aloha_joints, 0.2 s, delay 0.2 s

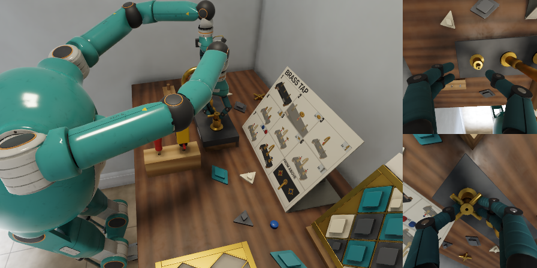R joints 114 14 -66 50 86 -98 -76, 552 92 125, -1 -1 -100, -72 69 0, 29, tips 0 -24 145, 12 22 146, -12 21 147. L joints 114 74 -82 78 -76 94 -67, 570 332 187, 0 0 -100, -10 -99 0, 57, tips 0 38 145, 12 -37 146, -12 -36 146. Torso joints 425. Base. Camera 348 -658 692, 15 74 -65, 98 -21 -2
[1.981, 1.293, -1.424, 1.364, -1.330, 1.635, -1.164, 0.45, 0.000, 0.038, 0.145, 0.012, -0.037, 0.146, -0.012, -0.036, 0.146, 1.990, 0.238, -1.147, 0.876, 1.502, -1.710, -1.326, 0.23, 0.000, -0.024, 0.145, 0.012, 0.022, 0.146, -0.012, 0.021, 0.147, 0.425, 0.000, 0.000, 0.000]

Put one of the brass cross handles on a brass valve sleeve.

[1.983, 1.240, -1.435, 1.267, -1.336, 1.636, -0.949, 0.46, 0.000, 0.038, 0.145, 0.012, -0.037, 0.146, -0.012, -0.037, 0.146, 2.056, 0.250, -1.106, 0.841, 1.524, -1.778, -1.340, 0.27, 0.000, -0.029, 0.145, 0.012, 0.028, 0.146, -0.012, 0.028, 0.147, 0.425, 0.000, 0.000, 0.000]
